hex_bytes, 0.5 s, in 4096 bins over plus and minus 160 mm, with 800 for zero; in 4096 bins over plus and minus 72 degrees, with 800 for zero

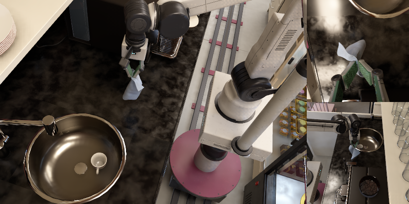R 7 732 648, 0 100 0, -99 0 15, 3. Base. Camera 1842, 9 81 58, 99 -11 0

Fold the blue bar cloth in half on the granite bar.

65F3F7880800800800FFF800800800
